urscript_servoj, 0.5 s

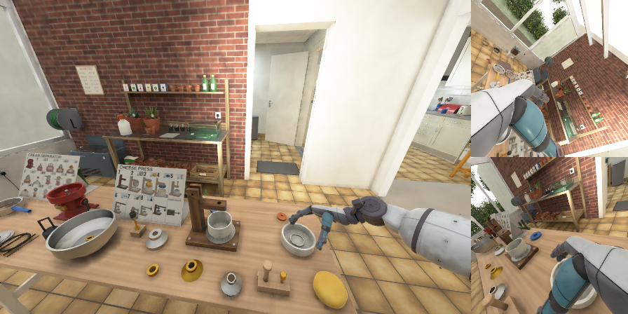R joints 39 76 -28 100 124 -45 5, 622 -379 137, -20 77 -61, 98 14 -15, 119, tips 22 -18 150, 30 133 152, 6 134 153. L joints 51 71 34 125 68 -81 119, 567 490 727, 80 -59 -12, -56 -80 20, 119, tips 21 13 152, 30 -130 154, 6 -130 154. Torso joints 460. Base. Camera 217 -17 673, 90 -17 -40, -18 -98 0
servoj([0.6863, 1.3279, -0.4919, 1.7525, 2.1634, -0.7861, 0.0890]) # right
rq_move(0) # right
set_thumb([0.022, -0.018, 0.150]) # right
set_index([0.030, 0.133, 0.152]) # right
set_middle([0.006, 0.134, 0.153]) # right
servoj([0.8876, 1.2349, 0.5877, 2.1902, 1.1846, -1.4218, 2.0849]) # left
rq_move(0) # left
set_thumb([0.021, 0.013, 0.152]) # left
set_index([0.030, -0.130, 0.154]) # left
set_middle([0.006, -0.130, 0.154]) # left
set_torso([0.460])
set_base([0.000, 0.000, 0.0000])

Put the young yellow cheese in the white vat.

servoj([0.4189, 1.4100, -0.3319, 1.6019, 2.4919, -1.0489, -0.4726]) # right
set_thumb([0.022, -0.017, 0.150]) # right
set_index([0.030, 0.134, 0.151]) # right
servoj([0.8877, 1.2367, 0.5865, 2.1900, 1.1843, -1.4224, 2.0859]) # left
